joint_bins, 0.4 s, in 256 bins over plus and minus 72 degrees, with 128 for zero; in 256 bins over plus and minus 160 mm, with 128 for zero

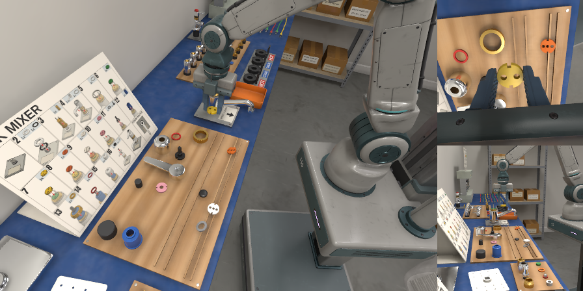R joints 7 18 -14 112 6 51 84, 480 -145 159, 0 1 -100, -95 31 0, 32. Torso joints 531. Camera 499 431 641, -6 -66 -75, -100 -1 9

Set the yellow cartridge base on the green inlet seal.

148 136 128 113 129 136 108 59 128
